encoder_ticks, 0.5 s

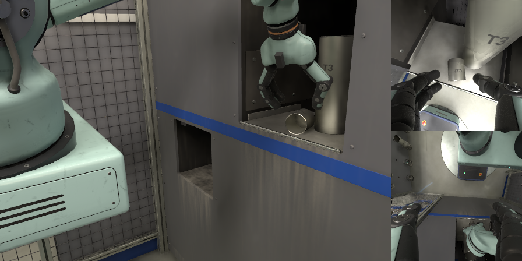R joints -25 -10 -3 107 -55 111 -103, 360 -250 755, 0 0 -100, 0 100 0, 152, tips 0 -92 177, 15 90 178, -15 90 178. L joints -9 70 48 88 114 -96 47, 655 -100 421, 46 18 -87, 35 -94 0, 72, tips 0 48 177, 15 -46 178, -15 -46 178. Torso joints 530. Camera 92 -584 559, 48 83 -28, 86 -51 -5
1764,1932,2017,3263,1421,3313,877,152,0,-92,177,15,90,178,-15,90,178,1949,2840,2597,3047,3341,955,2588,72,0,48,177,15,-46,178,-15,-46,178,530

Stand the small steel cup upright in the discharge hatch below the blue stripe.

1764,1932,2017,3264,1421,3313,877,152,0,-92,177,15,90,178,-15,90,178,1954,2859,2585,3037,3316,971,2586,68,0,47,177,15,-45,178,-15,-45,178,530
